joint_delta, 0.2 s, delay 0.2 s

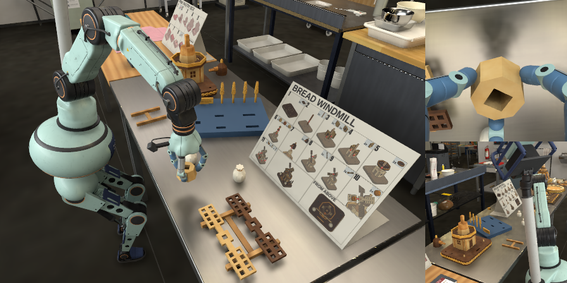R joints 57 34 74 9 68 -127, 310 -489 86, -1 1 -100, 39 92 0, 51, tips 0 -31 147, 30 18 146, -29 17 146. Torso joints 230. Base. Camera 229 -1127 690, 19 77 -61, 97 -24 0

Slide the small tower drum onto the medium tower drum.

R501496491499514501485t500505499i495497499m505496499 B500500500
